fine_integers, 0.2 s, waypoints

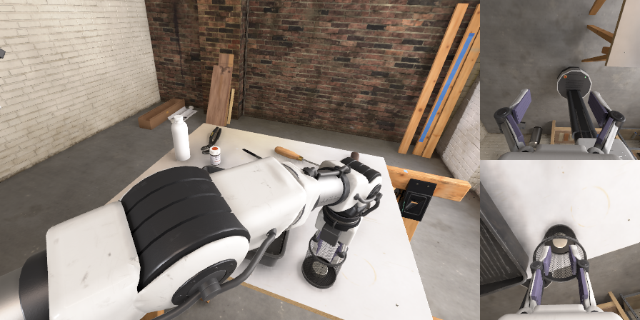R 627 -668 83, 8 -3 -100, -34 -94 0, 32. L 564 247 305, 0 0 -100, 0 -100 0, 96. Camera 250 -576 545, 79 27 -55, 34 -94 3
62722,-66757,8289,30789,-5441,1270,3199,56386,24652,30491,-31405,3,32,9600

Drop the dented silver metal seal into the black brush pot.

62431,-66229,12926,30769,-5448,1353,3200,56395,24723,30476,-31416,-1,16,9600
